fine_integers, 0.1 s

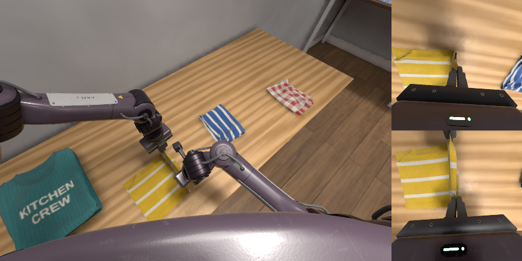R 356 6 921, 22 17 -96, 60 -80 0, 3. L 478 98 919, 5 -6 -100, 59 -80 8, 2. Base. Head -6 57. Camera 125 -6 1593, 54 -5 -84, -10 -100 0
35615,563,92074,-28717,-9505,-4033,311,47795,9815,91873,29154,9615,398,245,0,0,0,-988,9986

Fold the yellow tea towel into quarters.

34412,2310,93672,-28727,-9503,-4009,467,46545,11573,93302,29039,9580,453,0,4,4,3,-980,9984
